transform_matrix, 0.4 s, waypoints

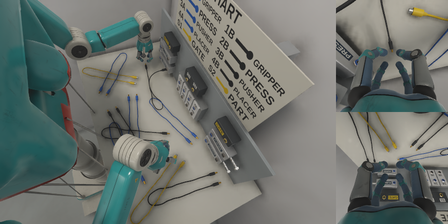R 328 -221 178, 43 -1 -90, 63 72 30, 30, tips 0 -22 123, 22 0 123, 0 21 123, -22 0 123. L 459 333 74, 2 4 -100, -92 -38 -3, 30, tips 0 22 123, 22 0 123, 0 -22 123, -22 0 123. Base. Camera 237 -331 764, 26 40 -88, 91 -40 9
right matrix: -0.645 0.631 0.431 0.328 0.697 0.717 -0.008 -0.221 -0.314 0.295 -0.902 0.178; gripper: 0.030; thumb: 0.000 -0.022 0.123; index: 0.022 0.000 0.123; middle: 0.000 0.021 0.123; ring: -0.022 0.000 0.123
left matrix: 0.383 -0.923 0.017 0.459 -0.923 -0.382 0.040 0.333 -0.030 -0.031 -0.999 0.074; gripper: 0.030; thumb: 0.000 0.022 0.123; index: 0.022 0.000 0.123; middle: 0.000 -0.022 0.123; ring: -0.022 0.000 0.123
base: 0.000 0.000 0.000

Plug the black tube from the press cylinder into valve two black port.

right matrix: -0.645 0.632 0.430 0.328 0.697 0.717 -0.008 -0.221 -0.314 0.295 -0.903 0.178; thumb: 0.000 -0.021 0.122; middle: 0.000 0.022 0.123
left matrix: 0.552 -0.833 0.031 0.458 -0.824 -0.539 0.176 0.315 -0.130 -0.123 -0.984 0.013; gripper: 0.031; thumb: 0.000 0.022 0.124; middle: 0.000 -0.023 0.123
